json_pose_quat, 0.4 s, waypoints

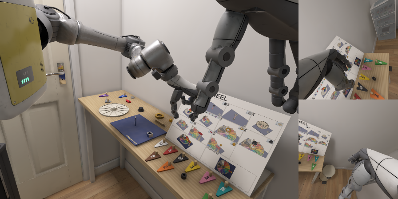R 515 -334 438, 0 0 -100, 100 0 0, 104, tips 9 -10 133, 25 112 135, 7 113 135, -11 113 131. L 587 18 232, 3 0 -100, -97 23 -3, 38, tips 14 -24 134, 26 -79 136, 6 -77 135, -11 -43 71. Base. Camera 359 -525 519, 17 91 -38, 99 -16 5
{"right": {"position": [0.515, -0.334, 0.438], "rotation": [0.001, -0.707, -0.707, 0.000], "gripper": 0.104, "thumb": [0.009, -0.010, 0.133], "index": [0.025, 0.112, 0.135], "middle": [0.007, 0.113, 0.135], "ring": [-0.011, 0.113, 0.131]}, "left": {"position": [0.587, 0.018, 0.232], "rotation": [0.011, -0.621, 0.784, -0.007], "gripper": 0.038, "thumb": [0.014, -0.024, 0.134], "index": [0.026, -0.079, 0.136], "middle": [0.006, -0.077, 0.135], "ring": [-0.011, -0.043, 0.071]}, "base": [0.000, 0.000, 0.000]}

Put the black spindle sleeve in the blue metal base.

{"right": {"position": [0.515, -0.335, 0.438]}, "left": {"position": [0.592, -0.015, 0.124], "rotation": [0.014, -0.575, 0.818, -0.021], "gripper": 0.023, "thumb": [0.015, -0.029, 0.133], "index": [0.025, -0.073, 0.135], "middle": [0.006, -0.072, 0.134], "ring": [-0.011, -0.044, 0.071]}}
